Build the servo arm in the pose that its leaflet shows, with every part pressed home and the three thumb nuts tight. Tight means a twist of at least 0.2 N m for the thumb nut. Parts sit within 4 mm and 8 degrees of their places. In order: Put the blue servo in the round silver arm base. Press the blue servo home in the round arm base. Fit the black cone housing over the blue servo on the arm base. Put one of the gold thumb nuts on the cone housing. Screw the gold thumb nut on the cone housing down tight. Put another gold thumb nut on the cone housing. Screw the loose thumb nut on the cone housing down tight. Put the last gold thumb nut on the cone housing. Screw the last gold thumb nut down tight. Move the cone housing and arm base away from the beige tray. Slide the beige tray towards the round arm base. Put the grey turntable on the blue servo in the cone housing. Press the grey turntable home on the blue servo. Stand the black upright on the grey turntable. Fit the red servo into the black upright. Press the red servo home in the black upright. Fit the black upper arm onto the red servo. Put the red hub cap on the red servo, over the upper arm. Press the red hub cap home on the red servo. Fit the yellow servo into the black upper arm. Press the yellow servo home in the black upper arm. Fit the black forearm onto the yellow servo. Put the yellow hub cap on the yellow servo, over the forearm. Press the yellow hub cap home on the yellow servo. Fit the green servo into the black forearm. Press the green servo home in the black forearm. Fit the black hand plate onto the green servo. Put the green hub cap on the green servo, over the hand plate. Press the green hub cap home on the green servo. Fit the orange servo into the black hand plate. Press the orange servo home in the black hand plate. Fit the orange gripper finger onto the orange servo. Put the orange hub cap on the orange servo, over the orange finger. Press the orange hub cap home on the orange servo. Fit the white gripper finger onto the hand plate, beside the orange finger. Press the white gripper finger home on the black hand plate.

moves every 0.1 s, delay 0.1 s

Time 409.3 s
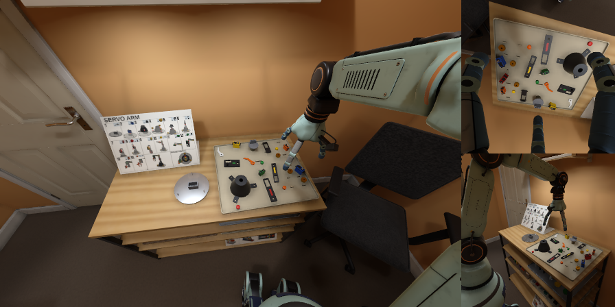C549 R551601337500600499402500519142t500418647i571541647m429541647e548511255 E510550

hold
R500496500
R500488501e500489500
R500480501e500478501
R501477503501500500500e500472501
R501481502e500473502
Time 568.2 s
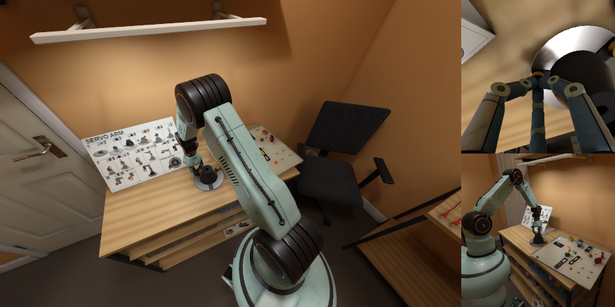C547 R445674375500600500584500446004t500490647i508505647m491505646e478544331 E452548

R500497500500451499500m501500500
R500501500500449499500m501500500
R500504500500456500500
R500506500500493500500
R500507500500531500500
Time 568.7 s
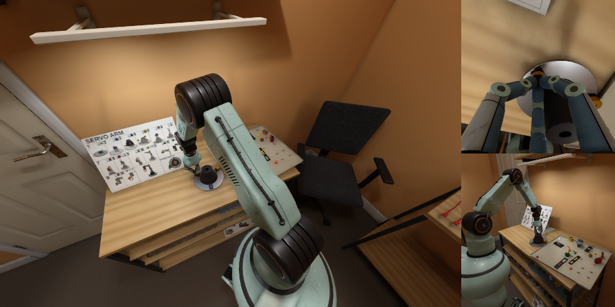C547 R445674375500600500597500524004t500490647i509505647m491505647e478544331 E452548

R500507501500547500500
R501507501500551500500i499499500
R501506500500552500500t500500499
R501504500499544500500
R500500500499509500500
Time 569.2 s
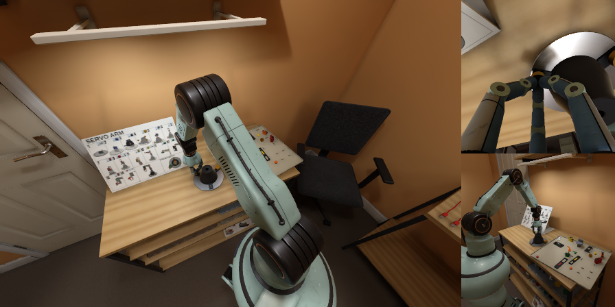C547 R445674375500600500582500442004t500490646i509504646m492505646e478544331 E452548

R500497500500472500500m499500500
R500496500501454500500t500500501i500501500
R500498500500450500500
R500501500500450499500
R500503501500456500500
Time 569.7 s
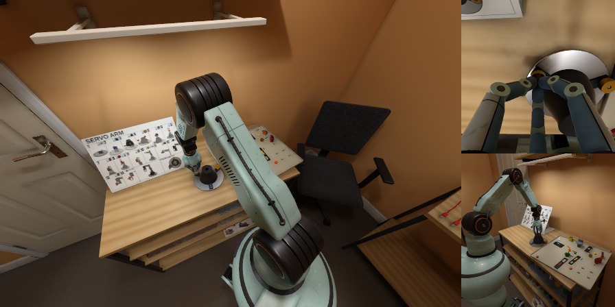C547 R445673375500600499600500499004t500490647i508505647m491505646e478544330 E452548

R500506500500493500500
R500507500500530500500
R500507500500548500500
R501507500500552500500
R501505500500552500500
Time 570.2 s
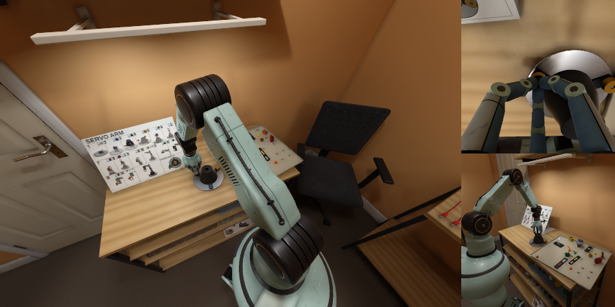C547 R444674375500600500597500474003t500491646i509505646m491505646e477545331 E452548

R501503500499544500500m500500501
R501500500499509500500
R501497500500471499500t500499501
R500496500500454499500t500499500
R499497499500449500500
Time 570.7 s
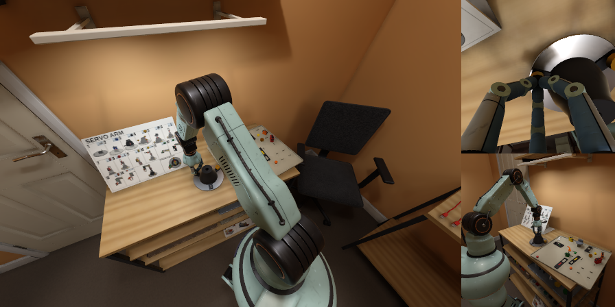C547 R445673375500600500592499461004t500490647i509505646m491505647e478544331 E452548

R500501500500450500500
R500504500500457500500t500501500
R500506500500492500500
R500507500500530500500
R500507500500548500500
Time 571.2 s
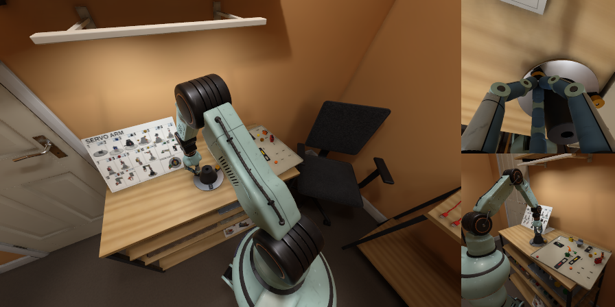C547 R445674375500600500599500513003t500490647i509505646m492505647e478544331 E452548

R500507500500552500500t500499500m499500500
R500506500500553500500
R501504500500545500500
R501500500500508500500
R500497500500471500500
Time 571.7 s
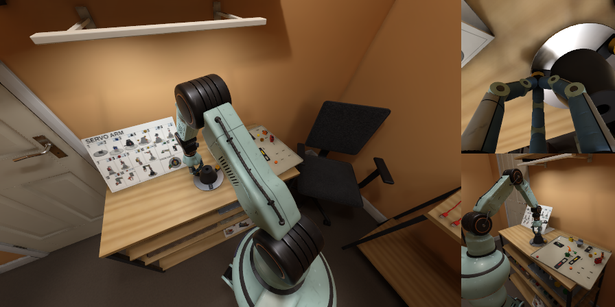C547 R445674375500600500577500436003t500490646i508504646m492505646e478544331 E452548

R500496501500454500500
R500497500500451500500
R500501500500450499500
R500504500500456499500
R500506500500493500500
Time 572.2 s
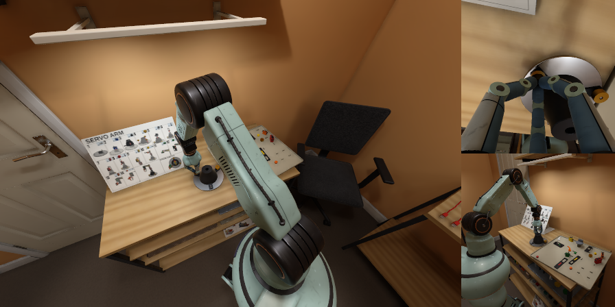C547 R445674375501600500599499516004t500490646i509505646m491505646e478544330 E452548

R500506500500530501500
R500506500500548501500
R500507500500551500500
R500505500499552500500
R500503500499545500500t500500501i500501501
